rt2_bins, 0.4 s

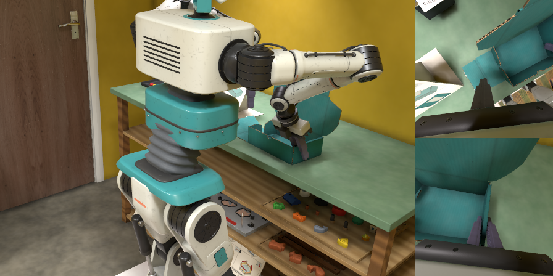R 445 -123 28, 50 -6 -87, -5 -100 3, 14. L 482 178 115, 0 -7 -100, -39 -92 6, 0. Base. Camera -787 -1018 722, 61 69 -40, 76 -65 4

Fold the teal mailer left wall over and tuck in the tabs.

0 128 128 128 128 128 128 237 129 181 99 130 132 191 255 128 128 128
